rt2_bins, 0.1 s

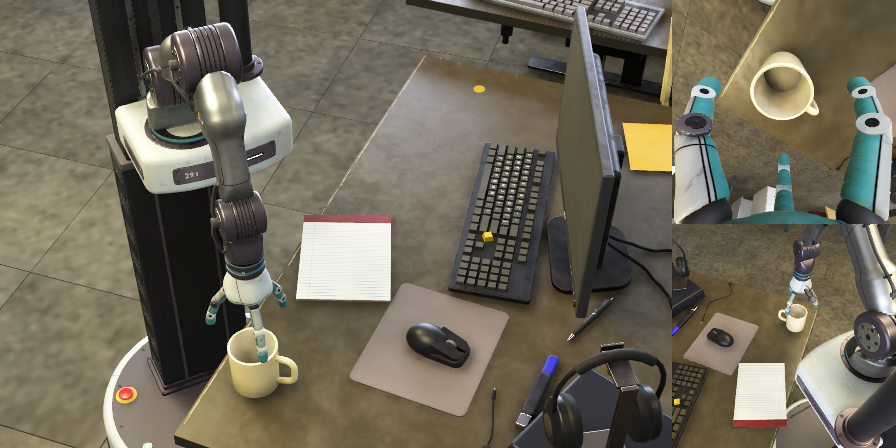R 415 -31 138, 0 0 -100, 61 79 0, 119, tips 0 -68 123, 59 34 123, -59 34 123. Camera 1496 -372 1350, -68 31 -67, 43 90 -2

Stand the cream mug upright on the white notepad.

0 128 128 124 128 128 128 11 128 130 128 126 127 128 130 127 128
